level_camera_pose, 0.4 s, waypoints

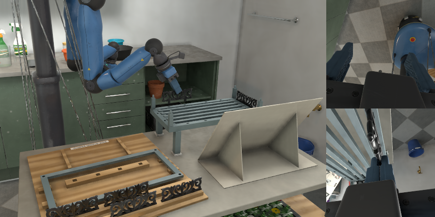R 72 435 1329, 47 86 18, -38 1 92, 6. L -359 592 1991, -25 97 5, 67 21 -71, 94. Base. Camera 1492, 1 37 93, 100 -2 0
R518609582547586518462501592006 L410648748475597505567521429094 B500500500

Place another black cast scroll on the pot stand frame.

R517611583546587519462501592000
